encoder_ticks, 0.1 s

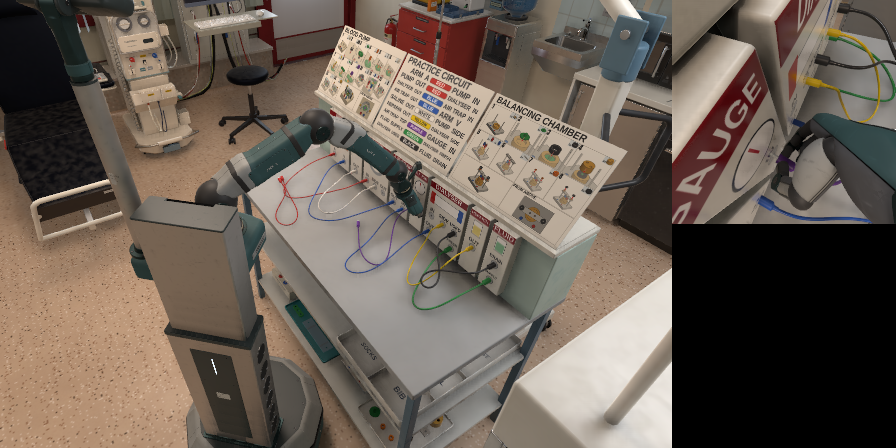R joints 53 57 78 21 99, 505 -535 981, 72 4 -69, -55 -58 -60, 0, tips 16 37 106, 18 58 109, 6 45 63. Torso joints 771. Base. Camera -825 -527 1978, 75 16 -64, 21 -98 0
2649,2692,2937,2291,3171,0,16,37,106,18,58,109,6,45,63,771,0,0,2048

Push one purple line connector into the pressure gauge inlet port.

2649,2689,2934,2290,3168,0,20,53,95,22,39,96,6,45,63,772,0,0,2048
